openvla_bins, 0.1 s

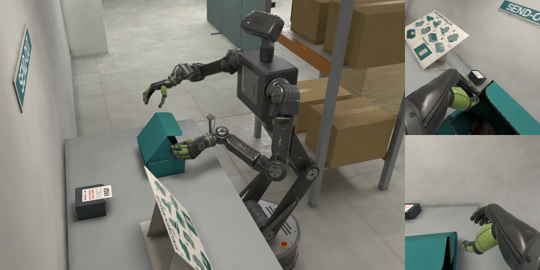R -238 -153 1956, -27 96 -6, -96 -27 0, 54, tips 15 12 124, 21 82 126, 4 82 126, -12 82 122, -27 85 109. L -125 57 1761, -96 13 24, 17 -42 89, 0, tips 15 -35 125, 23 -50 126, 4 -49 123, -12 -47 121, -27 -48 109. Base. Camera 1119, -1 -85 -53

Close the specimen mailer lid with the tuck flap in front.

131 127 119 140 122 122 157 128 128 128 128 129 128 128 129 128 128 128 128 128 128 128 128 128 128 128 128 128 0 128 128 128 128 128 128 128 128 128 128 128 128 128 128 128 128 128 128
